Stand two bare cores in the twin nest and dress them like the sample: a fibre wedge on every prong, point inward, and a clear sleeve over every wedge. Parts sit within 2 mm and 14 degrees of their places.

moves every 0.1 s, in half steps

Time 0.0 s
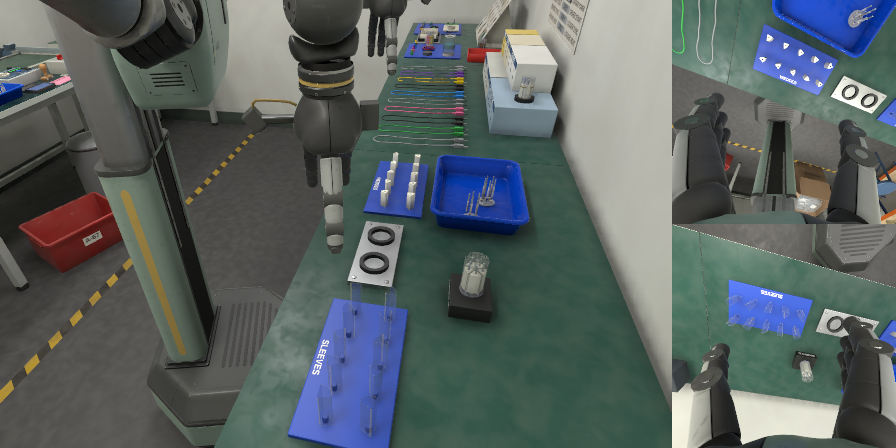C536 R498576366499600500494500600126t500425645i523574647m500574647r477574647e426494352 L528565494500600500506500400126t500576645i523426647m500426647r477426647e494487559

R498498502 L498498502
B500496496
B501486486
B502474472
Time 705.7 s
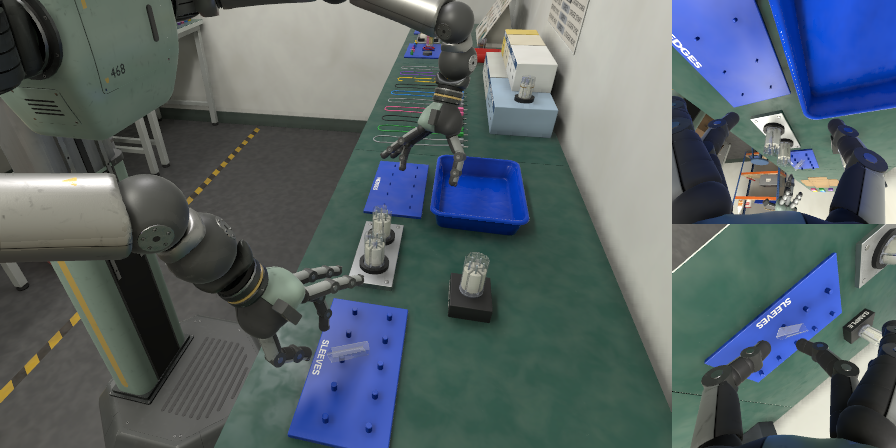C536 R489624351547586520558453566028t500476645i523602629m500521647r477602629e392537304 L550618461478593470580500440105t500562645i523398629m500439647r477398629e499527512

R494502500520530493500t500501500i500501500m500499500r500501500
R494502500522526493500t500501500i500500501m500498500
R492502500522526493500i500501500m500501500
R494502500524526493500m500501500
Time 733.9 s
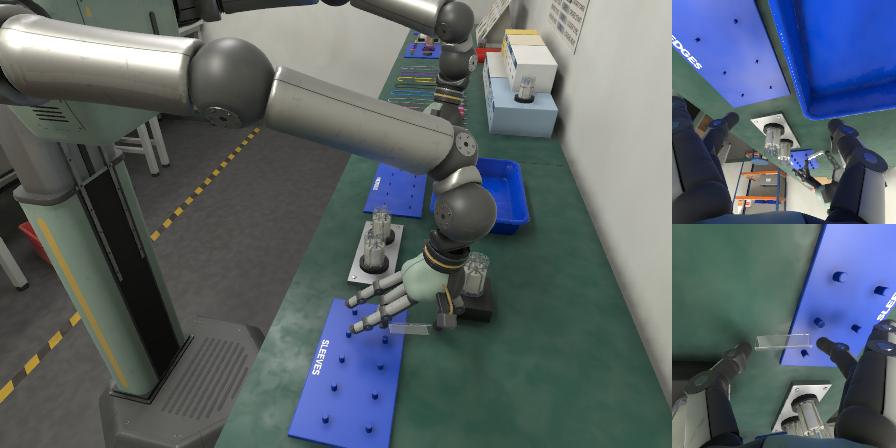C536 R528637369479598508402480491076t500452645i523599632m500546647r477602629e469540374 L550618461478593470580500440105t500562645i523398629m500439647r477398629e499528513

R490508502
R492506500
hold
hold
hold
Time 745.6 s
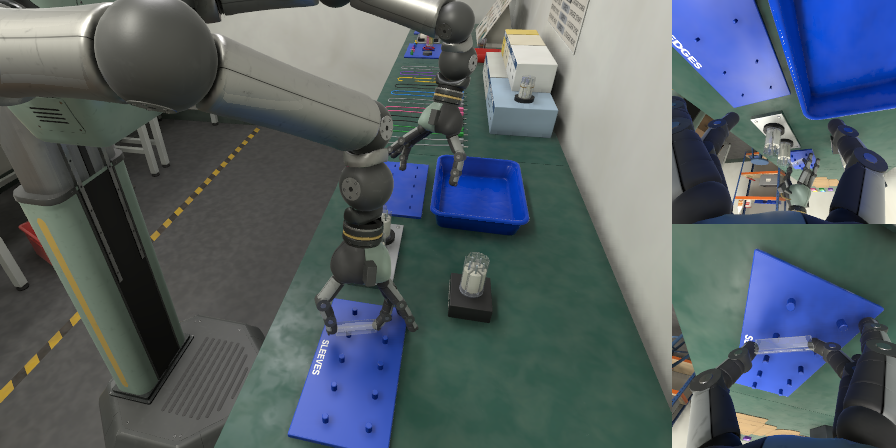C536 R506635367494597477598511519057t500460645i523587641m500536647r477588640e460525349 L550618461478593470580500440105t500562645i523398629m500439647r477398629e499529513

hold
hold
R498500502
R498500506
hold
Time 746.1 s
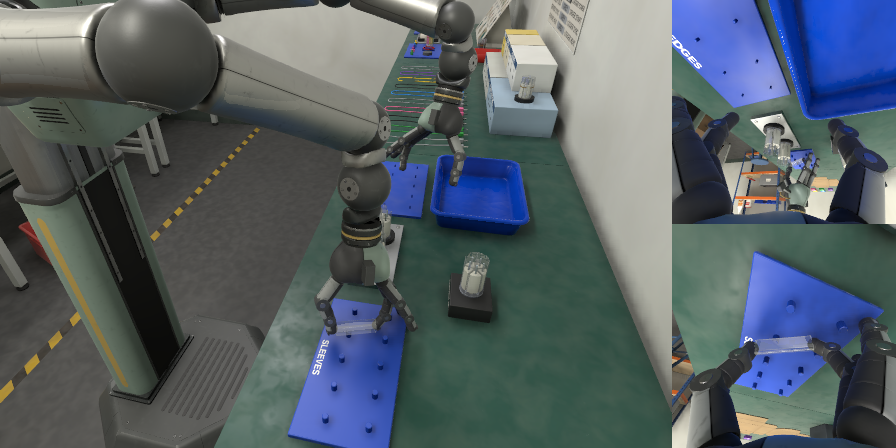C536 R506635368494597477598510519057t500460645i523587641m500536647r477588640e460525349 L550618461478593470580500440105t500562645i523398629m500439647r477398629e499529513

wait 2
Rt500502500m500497500
Rt500499500m500499500
Rm500501500
Rt500499500
Rt500499500m500501500
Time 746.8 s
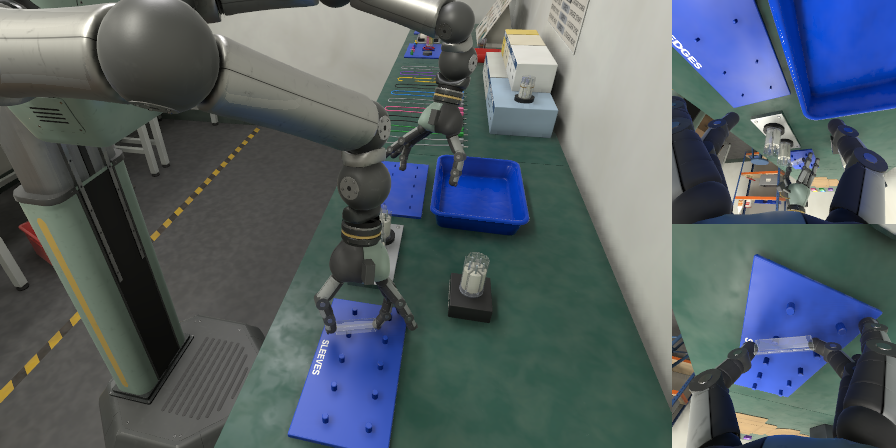C536 R506635368494597477598511519060t500459645i523587641m500537647r477588640e460525349 L550618461478593470580500440105t500562645i523398629m500439647r477398629e499529513

Rt500498500m500502500
Rt500495500i500501499m500506500r500501499
Rt500492500i500508495m500511500r500507495
Rt500494500i500512492m500508500r500511492
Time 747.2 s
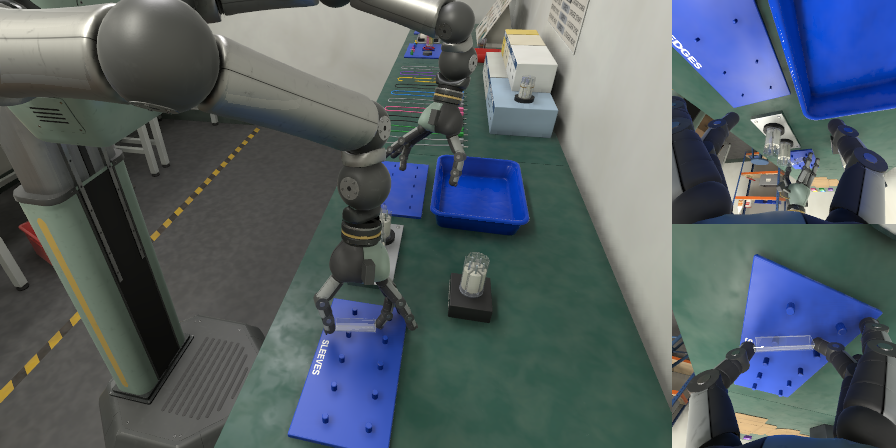C536 R506635368494597477598511519068t500456645i523588640m500542647r477589639e460525349 L550618461478593470580500440105t500562645i523398629m500439647r477398629e499529513

Ri500511492r500511492
Ri500508493r500508494
Ri500505495r500505496
Ri500504497
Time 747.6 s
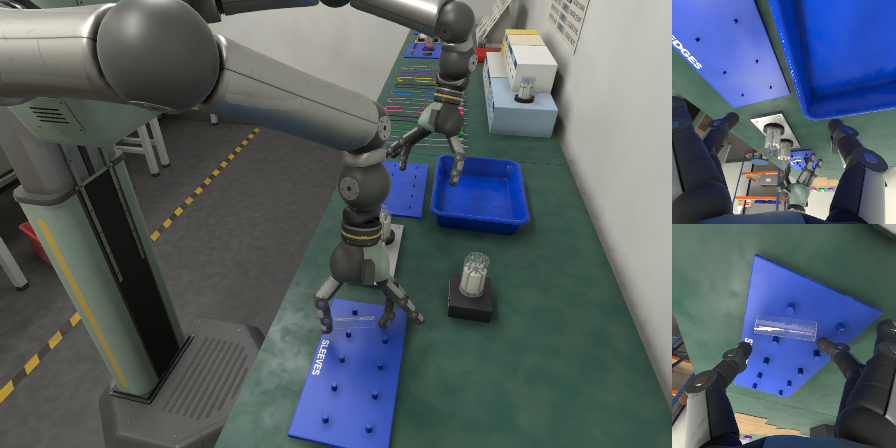C536 R506635368494597477598511519076t500452645i523600631m500546647r477601630e460525349 L550618461478593470580500440105t500562645i523398629m500439647r477398629e499529513

Rr500501499
hold
hold
R496494498504498498500r500502498
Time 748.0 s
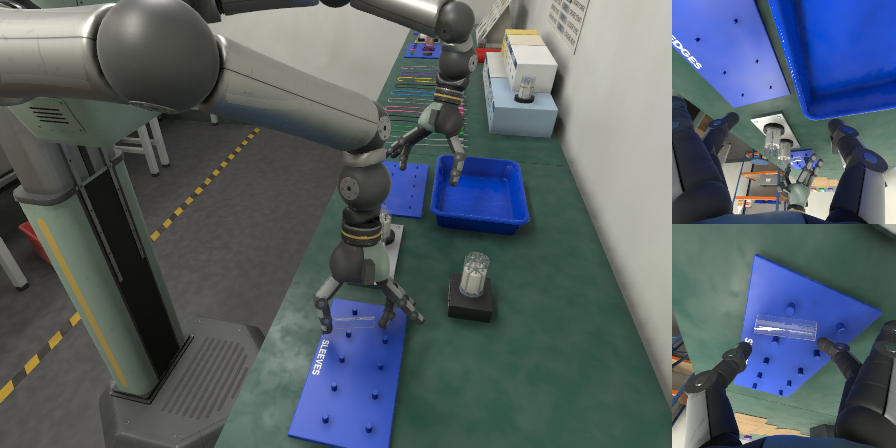C536 R506635368494597477598511519076t500452645i523603629m500546647r477601631e460525349 L550618461478593470580500440105t500562645i523398629m500439647r477398629e499529513

R496490498506498498500
R496486496508500498500
R496484498512498498500
R496486498512486498500
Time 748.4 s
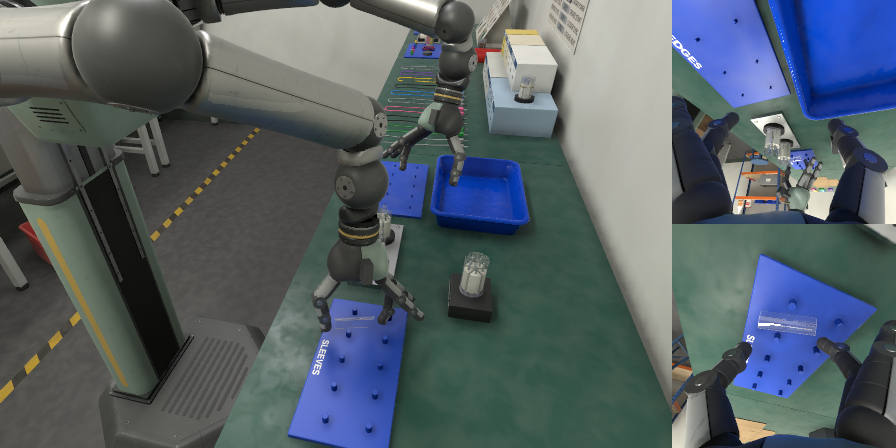C536 R505633368496598482598508520076t500452645i523602629m500546647r477601631e457524344 L550618461478593470580500440105t500562645i523398629m500439647r477398629e499529513

R498490498512474500500
R496492496510466500500
R496492496510464500500e487488484
R496492498510466502500
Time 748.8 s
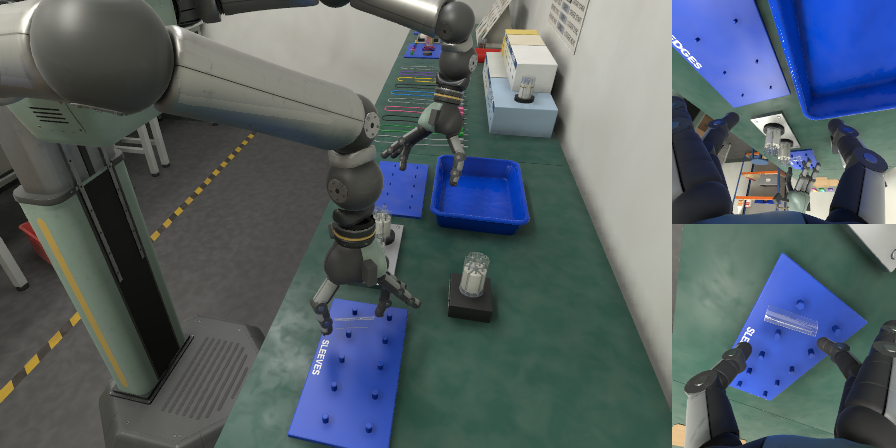C536 R505631367499600491590505544076t500452645i523602629m500546647r477601631e453521339 L550618461478593470580500440105t500562645i523398629m500439647r477398629e499529513

R496490498510466502500
R496494498508464500500
R496496498506464500500
R496498498504466500500
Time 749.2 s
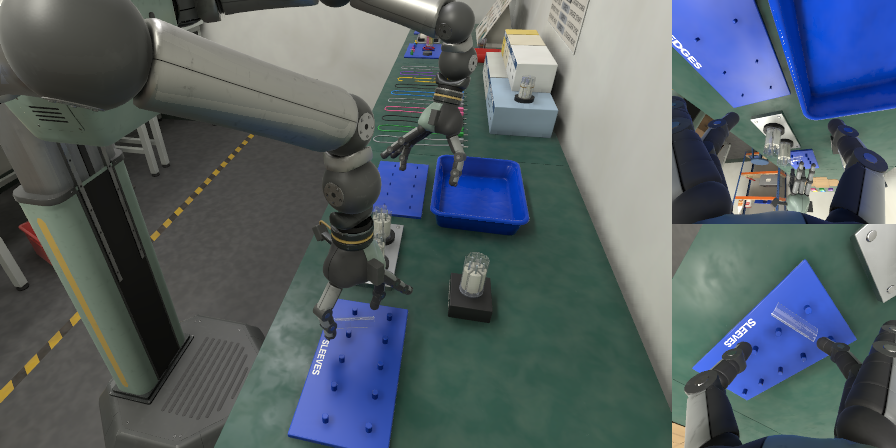C536 R505630367500600497575502566076t500452645i523602629m500546647r477601631e450519336 L550618461478593470580500440105t500562645i523398629m500439647r477398629e499529513

R496498500502466500500
R498498500502464500500
R498496500502464500500e498508496
R496496498502464500500
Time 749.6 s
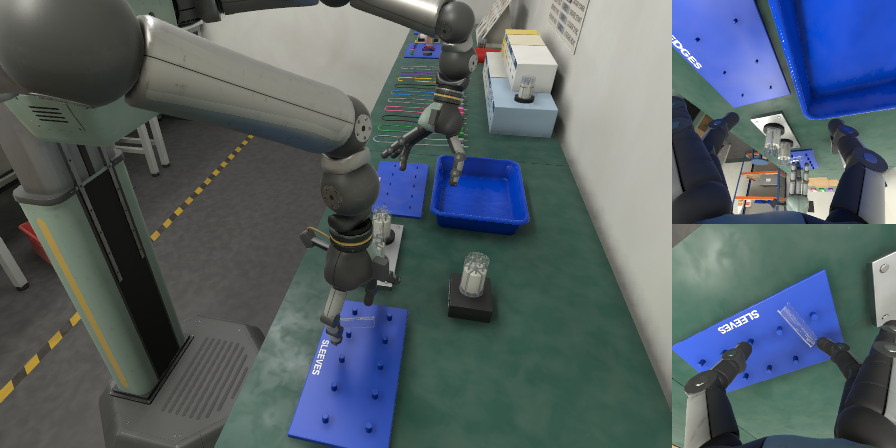C536 R505630367501600498557501582076t500452645i523602629m500546647r477601631e449519335 L550618461478593470580500440105t500562645i523398629m500439647r477398629e499529513

R494498498502464500500
R496496498502464500500
R496498498502464500500
R498498500502466500500
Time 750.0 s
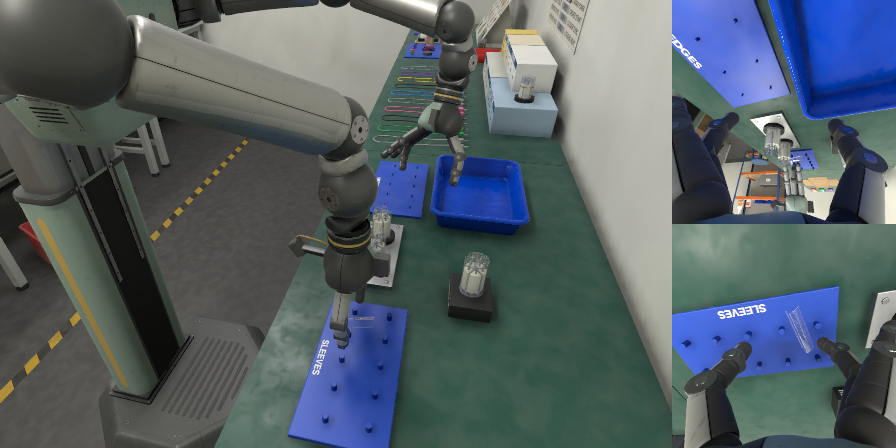C536 R504630367501600500529499596076t500452645i523602629m500546647r477601631e448518334 L550617461478593470580500440105t500562645i523398629m500439647r477398629e499529513

R498498500502464500500e500512496
R498498500500464500500
R496500500500464500500
R498498504500464500500
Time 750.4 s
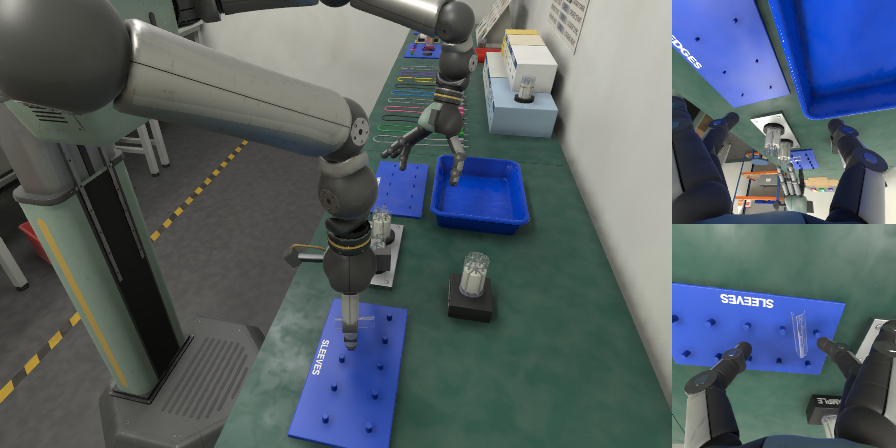C536 R504630367501600501506499600076t500452645i523602629m500546647r477601631e448519333 L550618461478593470580500440105t500562645i523398629m500439647r477398629e499529513

R498498504500464500500
R498498504498464498500e504504504
R498498504498464498500e502512500
R498498502500464500500
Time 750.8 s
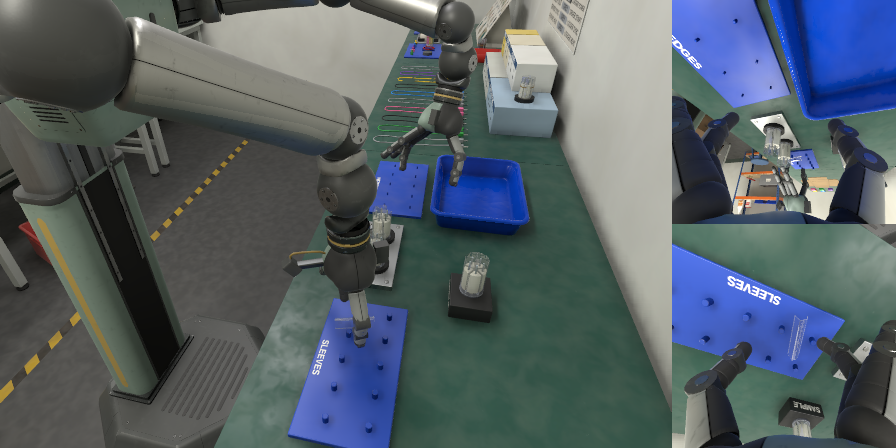C536 R504630368501600501474500597076t500452645i523602629m500546647r477601631e448519333 L550618461478593470580500440105t500562645i523398629m500439647r477398629e499529513

R498498500500466500500
R498498502500464500500
R498500504500464500500
R500500504498464500500e506506506
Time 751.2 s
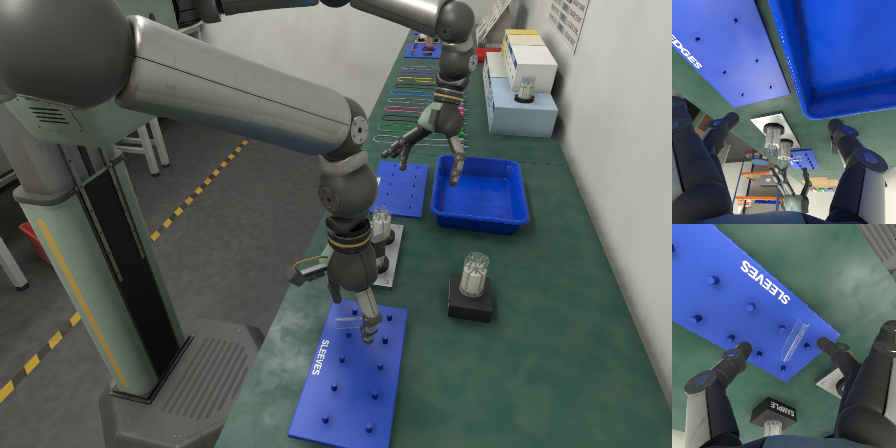C536 R504630368500600501449499586076t500452645i523602629m500546647r477601631e448518334 L550618461478593470580500440105t500562645i523398629m500439647r477398629e499529513

R500500506498464500500
R498500506500464500500e506508504
R500500506500464498500
R500500506500464498500
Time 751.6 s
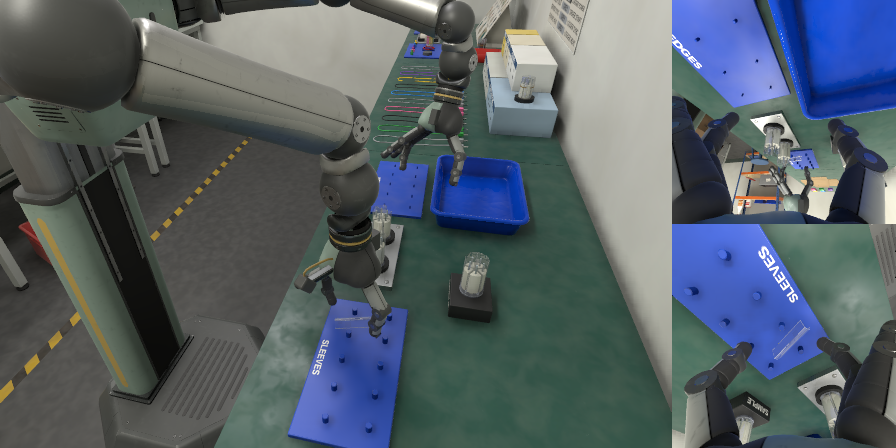C536 R504630370501600500428500569076t500452645i523602629m500546647r477601631e449519334 L550617461478593470580500440105t500562645i523398629m500439647r477398629e499529513

R500500506500464500500
R500500506500464500500e508506508
R498502508498464500500e506514504
R498504506498464500500
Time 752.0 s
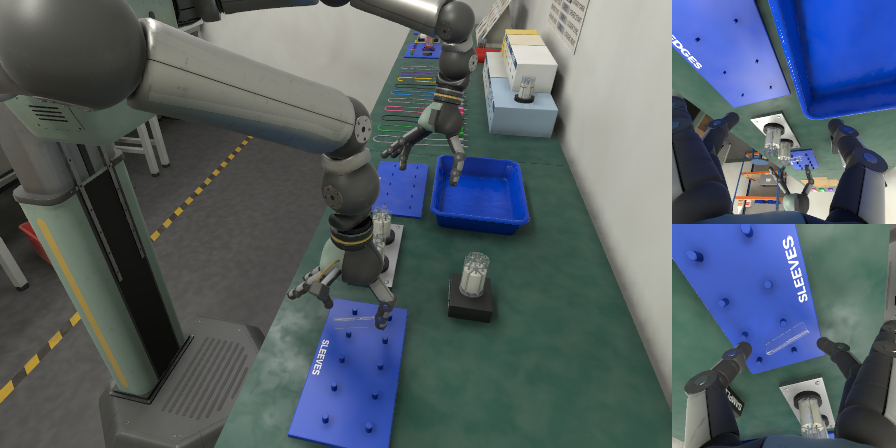C536 R505631371500600500411500546076t500452645i523602629m500546647r477601631e450520335 L550618461478593470580500440105t500562645i523398629m500439647r477398629e499529513

R498502506500464500500
R498500508500464498500
R496502506500464498500
R498502506500464500500e506508506
